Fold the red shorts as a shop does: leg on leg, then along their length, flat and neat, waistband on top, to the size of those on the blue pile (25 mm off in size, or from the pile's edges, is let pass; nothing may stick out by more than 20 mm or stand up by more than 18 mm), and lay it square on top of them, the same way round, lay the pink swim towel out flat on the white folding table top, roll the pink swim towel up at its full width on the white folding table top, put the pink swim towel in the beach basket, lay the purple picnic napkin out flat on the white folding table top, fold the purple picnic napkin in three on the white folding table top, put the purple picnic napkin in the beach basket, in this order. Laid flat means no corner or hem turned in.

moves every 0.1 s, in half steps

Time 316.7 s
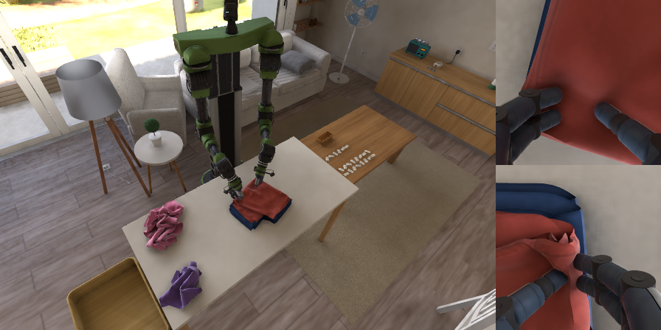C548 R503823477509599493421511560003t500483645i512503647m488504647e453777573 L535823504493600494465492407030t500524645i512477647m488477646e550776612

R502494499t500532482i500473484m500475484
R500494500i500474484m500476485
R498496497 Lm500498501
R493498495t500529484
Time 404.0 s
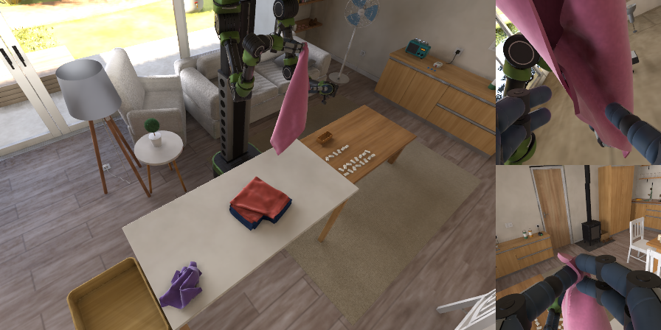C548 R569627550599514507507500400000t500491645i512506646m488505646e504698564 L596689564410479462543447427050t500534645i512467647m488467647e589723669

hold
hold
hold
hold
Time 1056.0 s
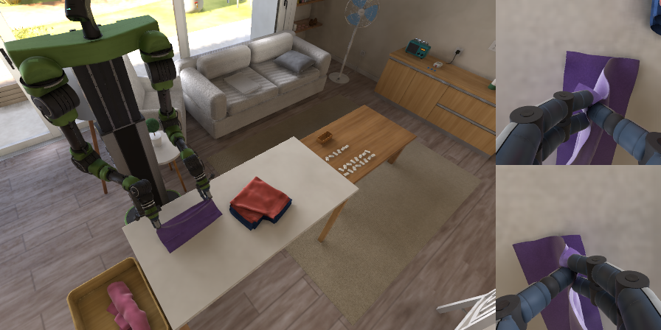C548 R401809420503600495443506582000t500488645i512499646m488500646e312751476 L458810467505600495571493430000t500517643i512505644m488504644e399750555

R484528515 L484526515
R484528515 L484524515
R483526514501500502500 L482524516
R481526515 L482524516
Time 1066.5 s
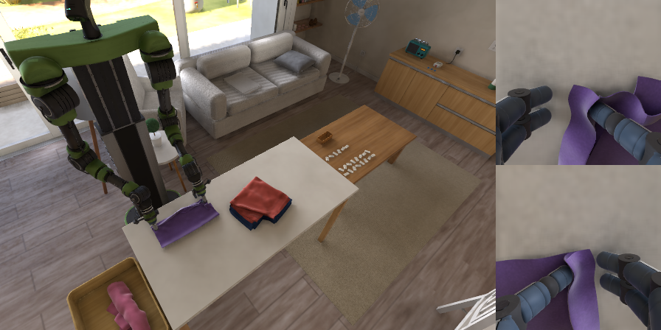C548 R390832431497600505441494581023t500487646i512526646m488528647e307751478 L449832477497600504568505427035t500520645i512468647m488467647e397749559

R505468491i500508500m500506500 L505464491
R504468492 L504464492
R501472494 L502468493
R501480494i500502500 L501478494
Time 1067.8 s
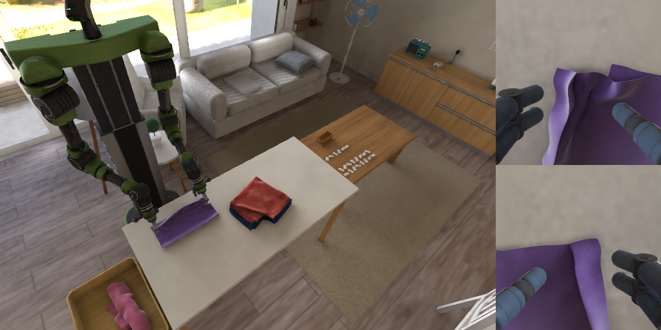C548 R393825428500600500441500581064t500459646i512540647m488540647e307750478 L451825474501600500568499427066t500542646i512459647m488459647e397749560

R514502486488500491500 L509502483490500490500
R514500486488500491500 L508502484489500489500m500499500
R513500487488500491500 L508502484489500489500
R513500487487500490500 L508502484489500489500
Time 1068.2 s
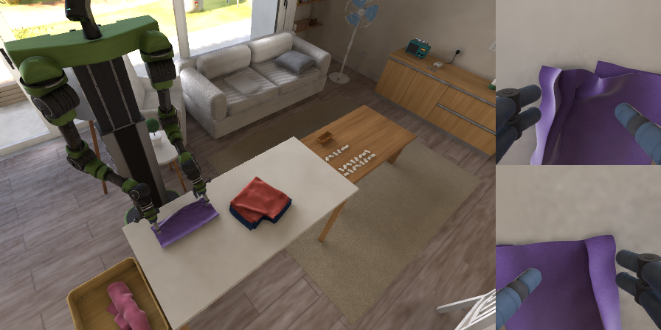C548 R395825426505600493442508581069t500456645i512543647m488542647e306750478 L453825471506600493568491427069t500543646i512458647m488458647e397749560

R511502489490500490500 L509502483490500490500
R508508491492500493500 L506508488
R505516493 L504514492
R502522496 L500520497499500498500
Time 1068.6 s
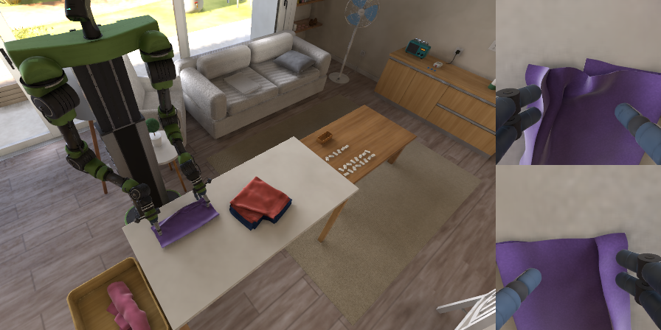C548 R397826425509599488442515580069t500456645i512543647m488542647e306750478 L454826469510599489567485428069t500543646i512458647m488457647e397749561

R499522498 L499522498
R497520500 L497520500
R497518500 L496518501
R497516500 L496516501
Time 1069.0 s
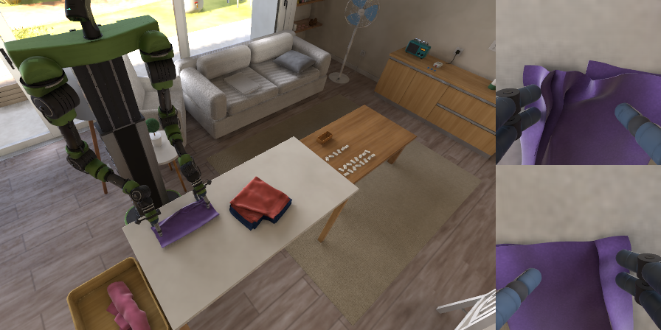C548 R397829425509599488442515580069t500456645i512543647m488542647e306750477 L454829470511599489567484428069t500543646i512458647m488457647e397749560

R496514501 L497514502
R497512502 L497514502
R497512502 L497512502
hold
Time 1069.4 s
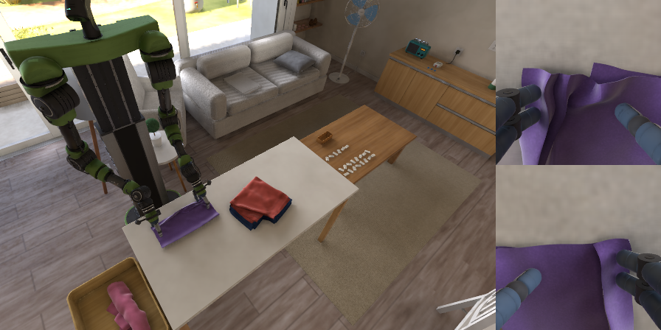C548 R397831425509599488442515580069t500456645i512543647m488542647e306750477 L453831470511599489567484428069t500543646i512458647m488457647e397749560

hold
Rm500501500
hold
Li500499500m500499500
Rm500502500 Li500498500
R496506501i500502500 L498502501m500498500
R492506506 L493502508
R487506513i500502501m500502500 L490502513
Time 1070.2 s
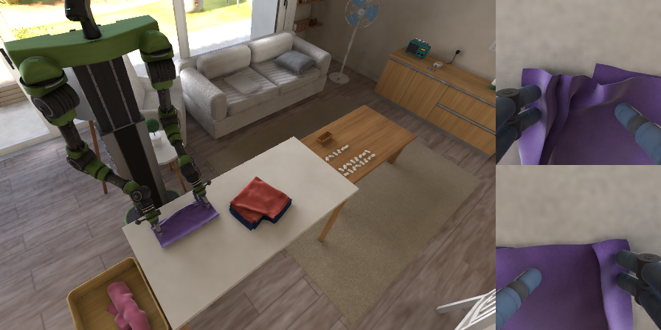C548 R397831426509599488442515580068t500456645i512542646m488542646e306750477 L453831471511599489567485428069t500543646i512458647m488458646e397749560

R485504517i500503501m500503500 L488502517
R484504518 L488502520m500498500
R482504516i500504501 L488502520i500498500
R482504516m500503500 L488502520
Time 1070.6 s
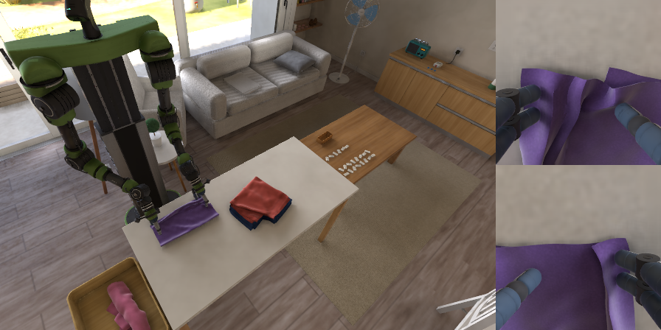C548 R394831429509599488442515580069t500456645i512541647m488543646e303750478 L451831474511599489567485428069t500543646i512457647m488457646e396748563

R482504516i500504500 L488502520
R482506516i500505500 L488502520
R482504516 L488502520
R482504516 L488502520
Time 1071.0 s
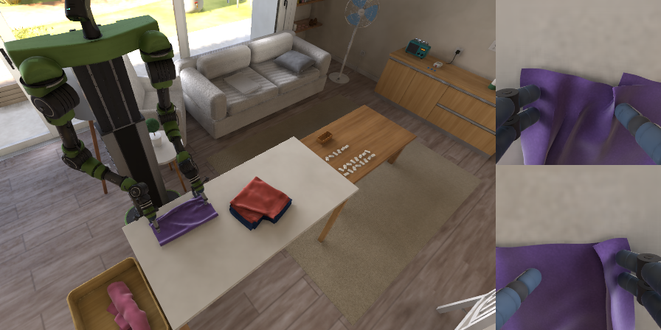C548 R392831431509599488442515580070t500456645i512542646m488544646e300749478 L449831478511599489567485428069t500543646i512457647m488457646e394747567

R482504516 L488502517
R486506514m500501501 L488502514
Rm500500501
L497502502m500499501
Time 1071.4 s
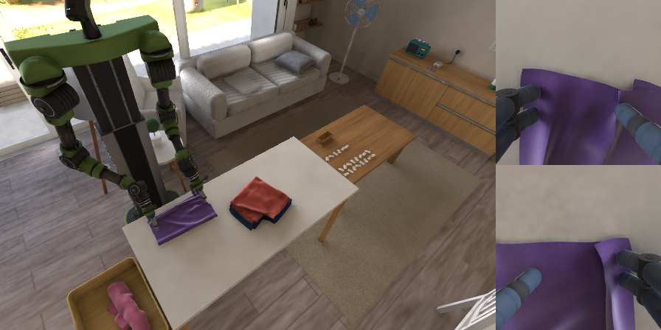C548 R390831434509599488442515580070t500456645i512543646m488544647e298748478 L448831480511599489567485428069t500543646i512457647m488457646e393746569

hold
hold
Ri500504501
Lt500512500
Lt500506501
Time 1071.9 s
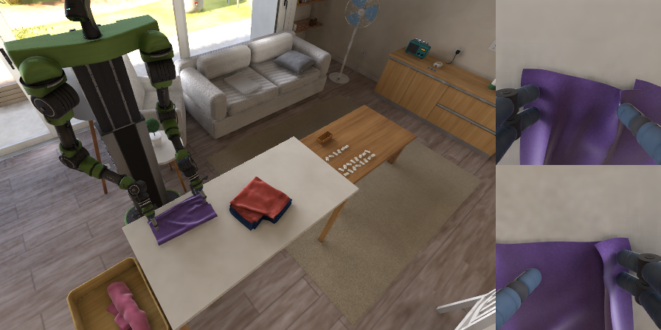C548 R390831434509599488442515580069t500456645i512543647m488543647e298748478 L448831480511599489567485428075t500548646i512456647m488457647e393746569

Rm500502500 Lt500509500
Lt500507500
Lt500507500
Lt500506500
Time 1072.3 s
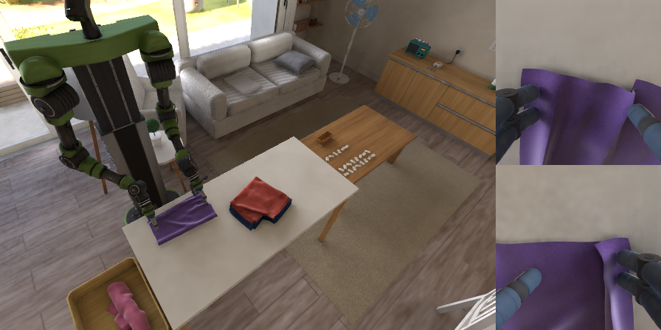C548 R390831434509599488442515580070t500456645i512543647m488543647e298748478 L448831480511599489567485428083t500557646i512456647m488457647e393746569

Lt500505500
Lt500505500
Lt500505500
Rm500501499 Lt500505500i500501500m500499500
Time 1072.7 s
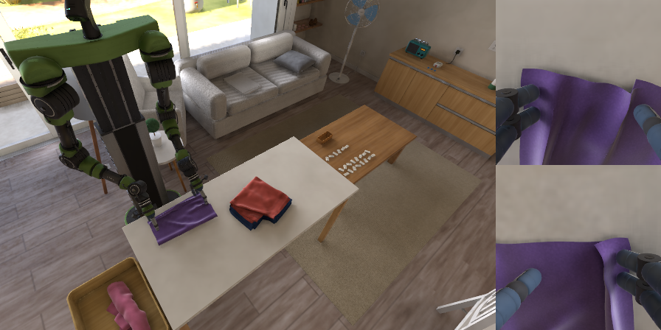C548 R390831434509599488442515580070t500456645i512543647m488543647e298748478 L448831480511599489567485428088t500562646i512456647m488457647e393746569

Ri500505500 Lt500505500
Lt500505500
Rm500501500 Lt500505499
Rm500500501 Lt500506499
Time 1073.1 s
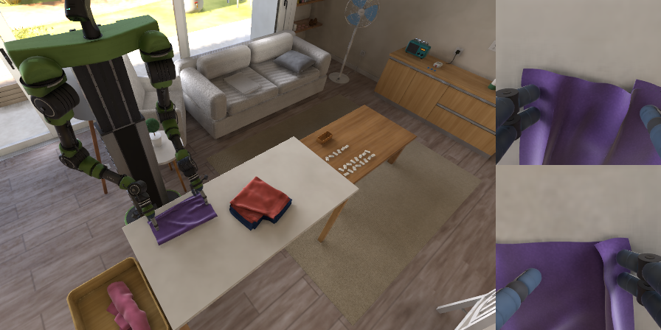C548 R390831434509599488442515580070t500456645i512543647m488544646e298748478 L448831481511599489567485428095t500569646i512457647m488457647e393746569

Lt500506499
Rt500488500 Lt500505499
Rt500496502 Lt500506498
Rt500497502 Lt500506498
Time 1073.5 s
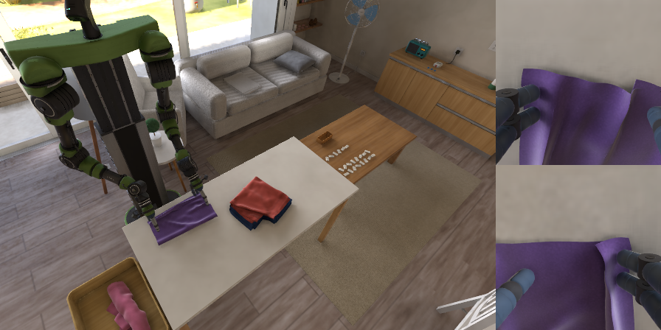C548 R390831434509599488442515580076t500450646i512543646m488543647e298748478 L448831481511599489567485428102t500576644i512457647m488457647e393746569

Rt500498502i500504500 Lt500506498
Rt500496501 Lt500505498
Rt500494501 Lt500505498
Rt500494500 Lt500503499
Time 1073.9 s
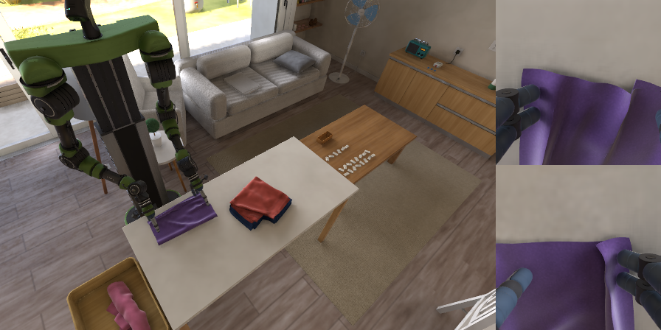C548 R390831434509599488442515580080t500446648i512544646m488543647e298748478 L448831481511599489567485428108t500582642i512457647m488457647e393746569

Rt500494500
Rt500494500
Rt500494500
Rt500494500
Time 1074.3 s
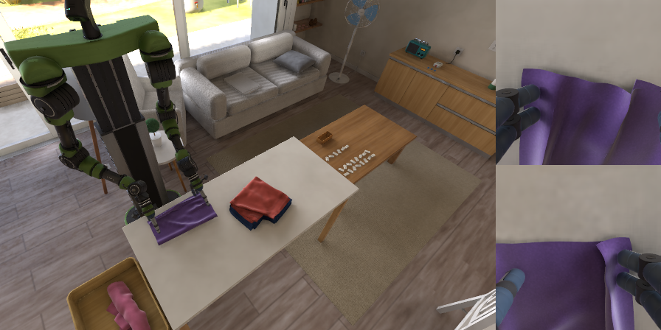C548 R390831434509599488442515580088t500438648i512544646m488543647e298748478 L448831481511599489567485428109t500583642i512457647m488457647e393746569

Rt500494500
Rt500494499
Rt500493499
Rt500493498 L500504497
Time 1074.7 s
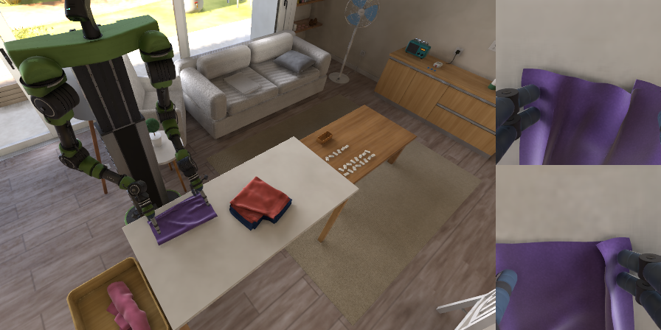C548 R390831434509599488442515580094t500432647i512544646m488543647e298748478 L448831481511599489567485428109t500583642i512457647m488457647e393746569

R499506498501500502500t500493498 L500506497504500502500
R500508497505500503500 L502508496508500507500
R500510497509500505500 L502510496511500511500
R500512497511500507500 L502512496513500513500
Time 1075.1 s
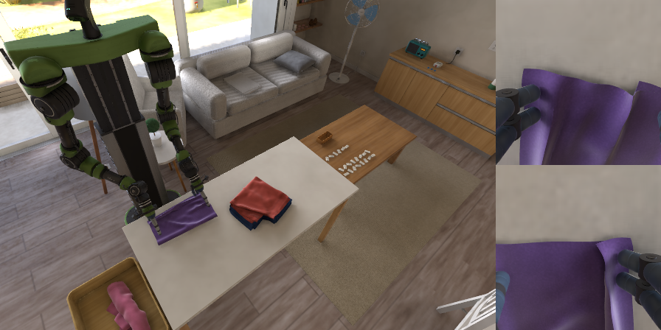C548 R390831434507599491442511580101t500425646i512544646m488543647e299749478 L448832480507600493568490427109t500583642i512457647m488457647e393747567

R499512496511500507500 L502512496514500512500
R499512496511500507500 L502512496514500512500i500499500
R499512496511500507500 L502512496514500512500i500499500
R500512497509500508500 L502512496513500513500
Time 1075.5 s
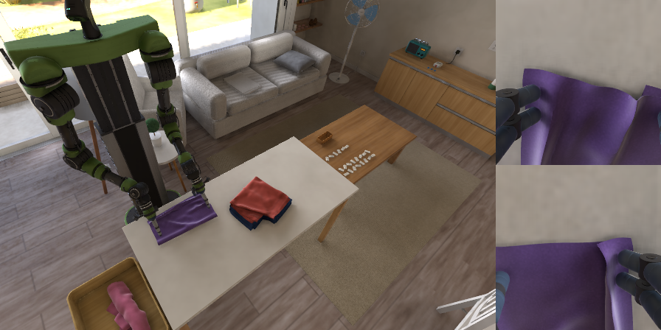C548 R390832434503600497441504581101t500425645i512544646m488542647e302749478 L448833480500600501569501427109t500583642i512457646m488458646e395748563

hold
Rm500501500
hold
hold
L499506498503500500500i500491500m500490500
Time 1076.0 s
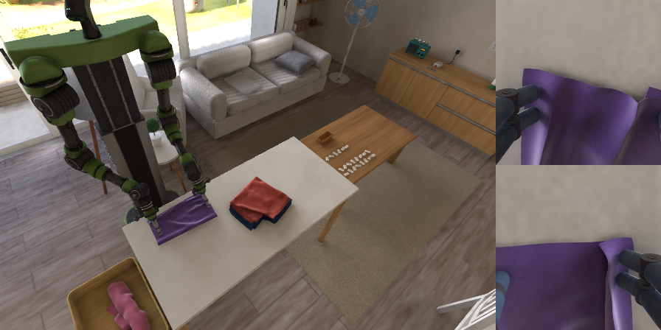C548 R390833434500600499441501581101t500425645i512545646m488542646e304750478 L448834480497600503568504427110t500584641i512457646m488457647e396749561

Li500489499m500489499
Li500489499m500489499
Li500492500m500492500
hold
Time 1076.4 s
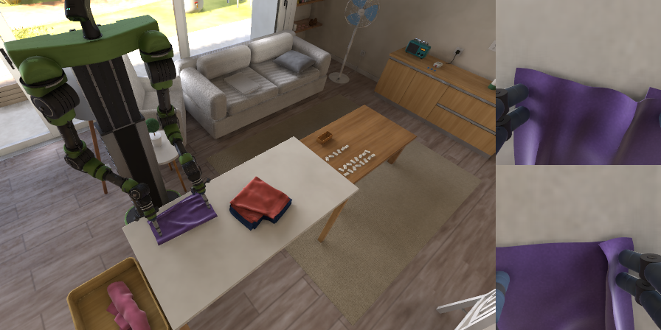C548 R390833434500600499441501581101t500425645i512545646m488542646e304750478 L448834480498600503568504427121t500584641i512446646m488446646e396749561

Li500496500m500496500
Li500496500m500496500
Li500496500m500496500
Lm500496500
Li500497500m500497500
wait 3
Ri500509500m500511500
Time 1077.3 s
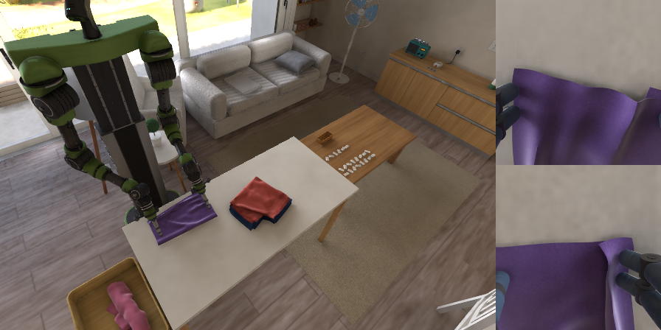C548 R390833434500600499441501581101t500425645i512545646m488542646e304750478 L448834480498600503568504427126t500584641i512438646m488438647e396749561

Ri500508500
Ri500508500
Ri500506500m500507500
Rm500506500
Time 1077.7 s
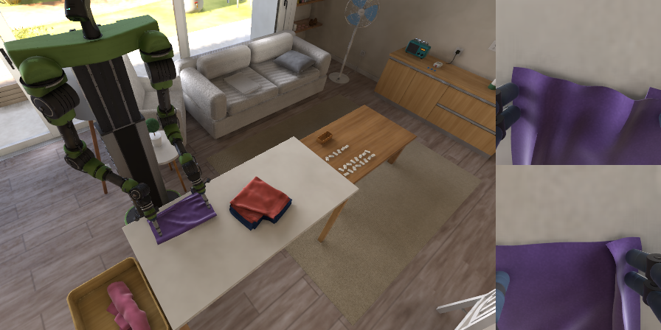C548 R390833434500600499441501581109t500425645i512551646m488551646e304750478 L448834480498600503568504427126t500584641i512438646m488438647e396749561

Ri500504500
Ri500504500m500505500
Ri500503501
Ri500503501m500504500
Ri500503501
Ri500504500m500504500
Ri500504500
Ri500504500m500503500
Rm500503500
Ri500503500m500503500
Rm500503500
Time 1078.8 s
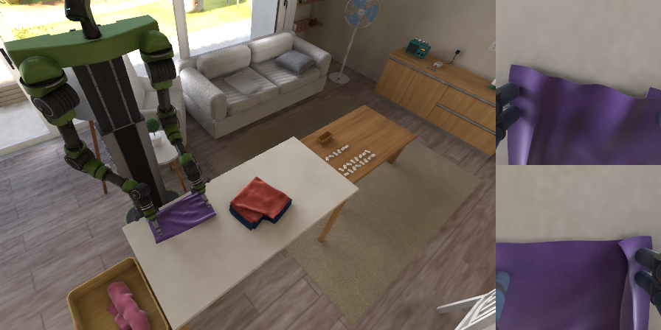C548 R390833434500600499441500581118t500425645i512560647m488561647e304750478 L448834480498600503568504427126t500584641i512438646m488438647e396749561

R498504497503500500500i500503500m500503500
R496502495508502504500m500503500
R498498494511502507500m500503500
R501494494512500509500i500502500m500503500
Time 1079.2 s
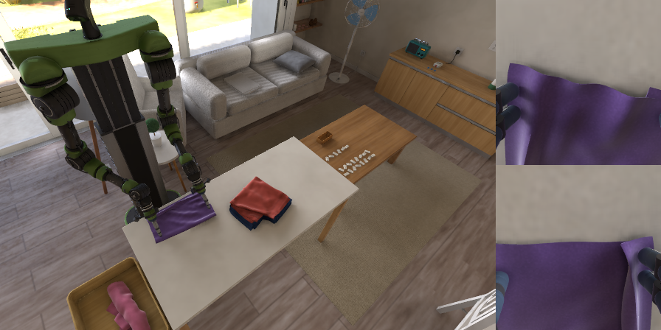C548 R390833434499600502442497581122t500424645i512563647m488564647e305750478 L448834480498600503568504427126t500584641i512438646m488438647e396749561

R502494496513500510500i500502500m500503500
R502494496513500510500i500502500m500503500
R502496496511500507500i500502500m500503500
Ri500502500
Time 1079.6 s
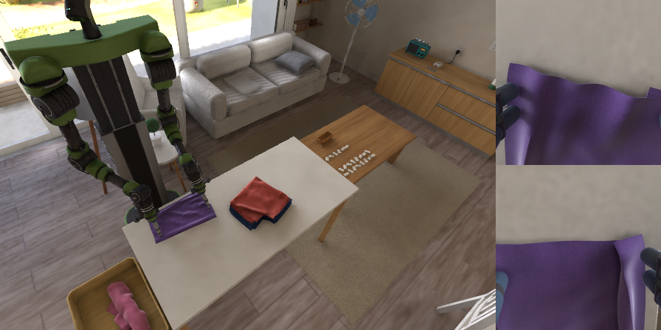C548 R390831434494599509442490581126t500424645i512565647m488568647e308751477 L448834480498600503568504427126t500584641i512438646m488438647e396749561

R500502497i500502500
Ri500502500
Ri500502500
Ri500502500
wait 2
R505504493
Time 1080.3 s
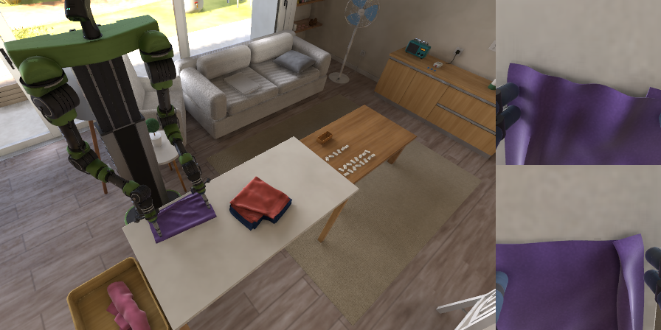C548 R390831434493599509442489580126t500424645i512569646m488569647e308751477 L448834480498600503568504427126t500584641i512438646m488438647e396749561

R510504490
R513504484
R515504483
R515504483
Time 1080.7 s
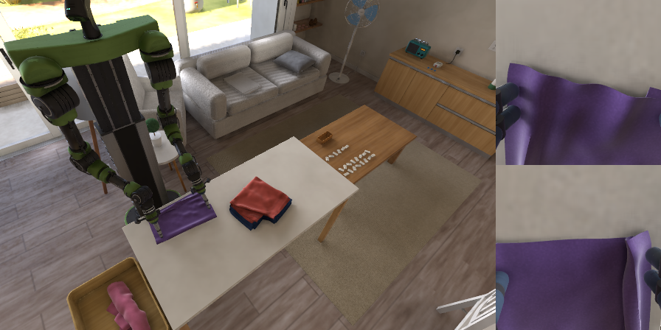C548 R392831432494599509442489580126t500424645i512569646m488569647e310751476 L448834480498600503568504427126t500585641i512438646m488438647e396749561

R516504482
R518504484
R518504484
R516504485
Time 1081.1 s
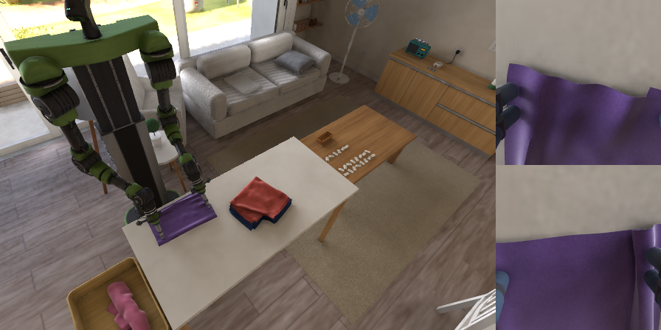C548 R395831430493599509442489580126t500424645i512569646m488569647e313751475 L448834480498600503568504427126t500585641i512438646m488438647e396749561

R516504482
R516504482
R516504482
R518504484
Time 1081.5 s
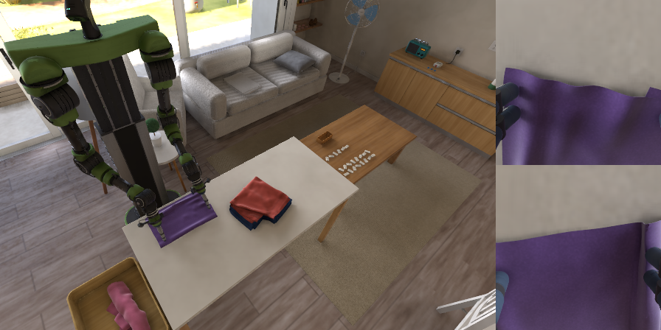C548 R397831428493599509442489580126t500424645i512569646m488569647e316752474 L448834480498600503568504427126t500585641i512438646m488438647e396749561

R518504484
hold
hold
hold
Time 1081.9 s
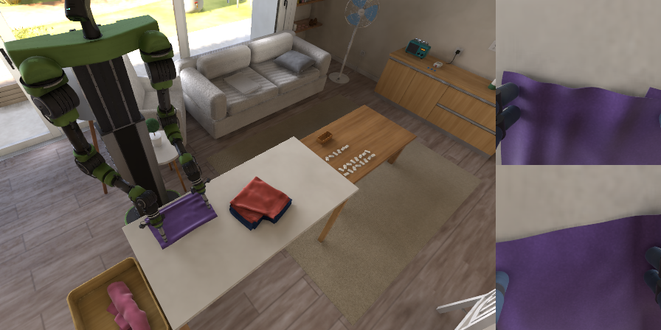C548 R399831426493599509442489580126t500424645i512569646m488569647e319752473 L448834480498600503568504427126t500585641i512438646m488438647e396749561

hold
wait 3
R497486502498500497500
R494470505493500495500
R494470505493500495500
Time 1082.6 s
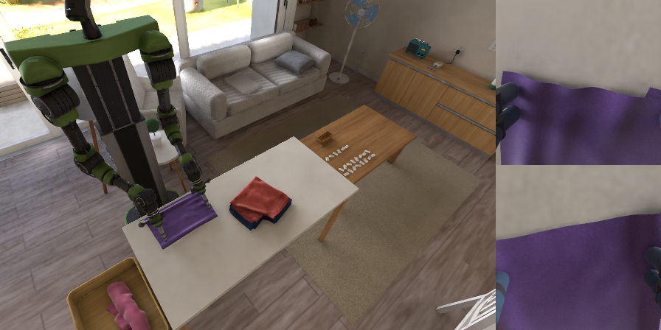C548 R399828426495600507442491581126t500425645i512569646m488569647e317752473 L448834480498600503568504427126t500585641i512438646m488438647e396749561

hold
R500494500
hold
hold
hold
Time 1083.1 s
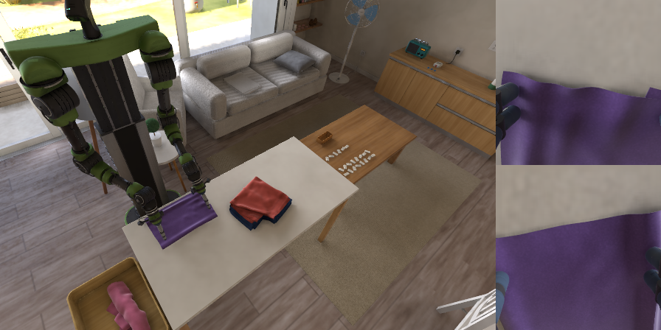C548 R399827427496600506442493581126t500425645i512569646m488569647e315752474 L448834480498600503568504427126t500585641i512438646m488438647e396749561

R488502507499500498500t500509500i500491500m500492500
R478504517t500512500i500487500m500488500
R469504525496500498500t500512500i500488500m500488500
R468504528496500498500t500511500i500488500m500489500
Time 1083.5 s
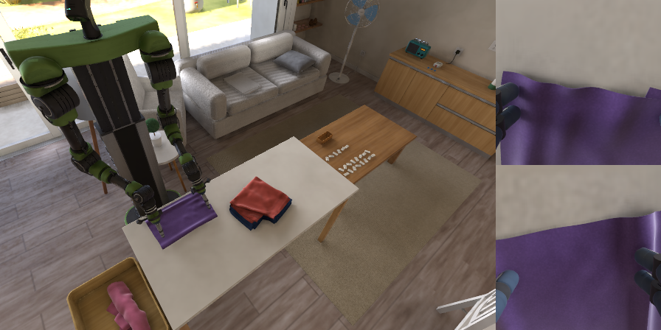C548 R396827429497600505441494581106t500436646i512558646m488559647e312751476 L448834480498600503568504427126t500585641i512438646m488438647e396749561

R467502526495500497500t500511500i500488500m500489500
R468504528t500511500i500488500m500488500
R465502527498500497500t500511500i500495500m500490500
R467504526498500497500t500511500i500495500m500495500
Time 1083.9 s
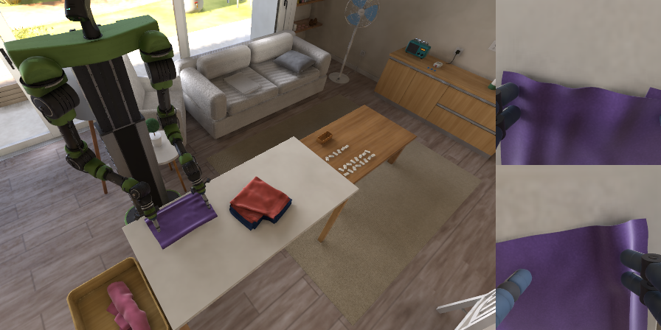C548 R391827434498600503441497581080t500448646i512546646m488546647e304750478 L448834480498600503568504427126t500585641i512438646m488438647e396749561

R475508517t500504500m500497500
R482516509t500504500
R488522501i500498500m500497500
R489524499t500508500i500494500m500493500
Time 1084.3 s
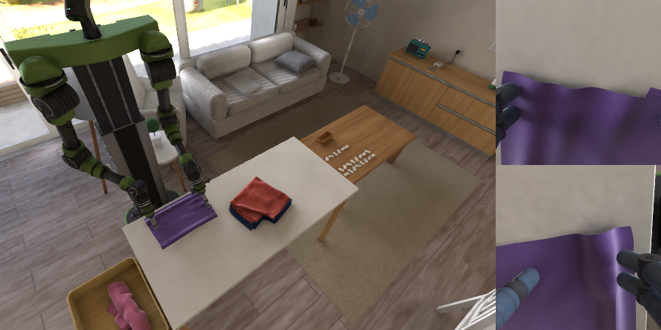C548 R387829436499600502441498581072t500454646i512543646m488543647e300749479 L448834480498600503568504427126t500585641i512438646m488438647e396749561

R492520499t500502500i500498500m500498500
R494516499i500501500m500501500
R496514501
R497514502t500498500
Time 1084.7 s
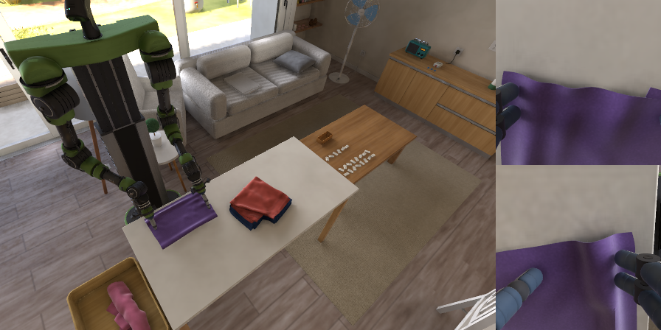C548 R386832437499600502441498581068t500457646i512542646m488542647e300749479 L448834480498600503568504427126t500585641i512438646m488438647e396749561

R497514502
R497512502
hold
hold
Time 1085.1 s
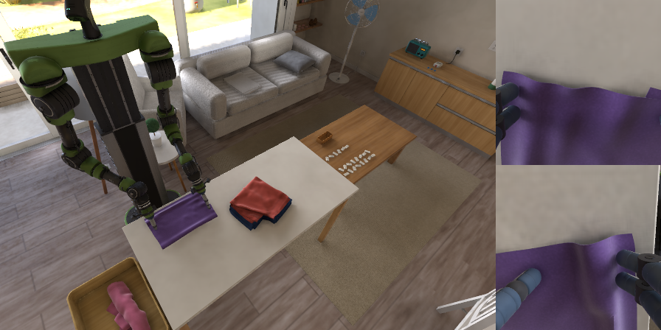C548 R386833437500600501441499581069t500456646i512543646m488542647e300749479 L448834480498600503568504427126t500585641i512438646m488438647e396749561

Rm500501500
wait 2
Li500499501m500498501
Rm500502500
Li500499501
Li500497500m500497500
Rt500501499 Lm500496500
Li500496500
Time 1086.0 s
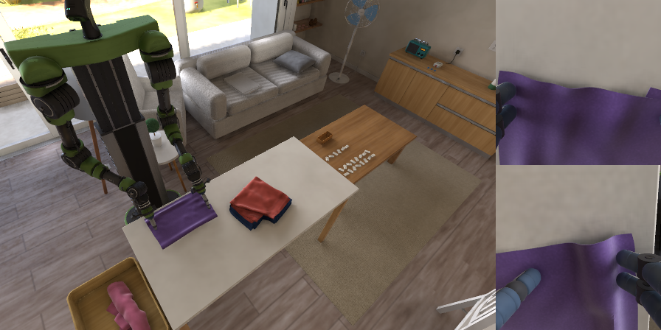C548 R386833437500600501441499581070t500456645i512543646m488543646e300749479 L448834480498600503568504427126t500585641i512434647m488433647e396749561

Lm500496500
Li500497500
Li500497500
Rt500500501i500501501 Lm500499500
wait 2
Ri500510500m500509500
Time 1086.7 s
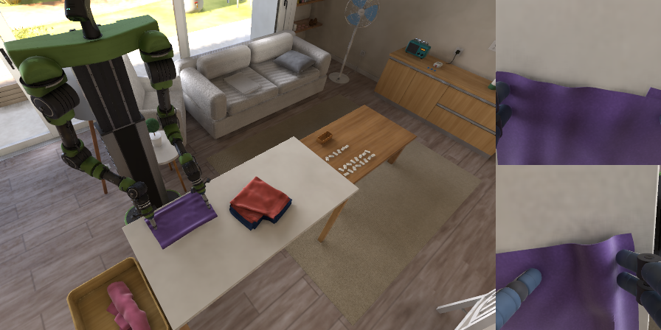C548 R386833437499600502441498581070t500456645i512543647m488543647e300749479 L448834480498600503568504427126t500585641i512429647m488429647e396749561

hold
hold
hold
hold
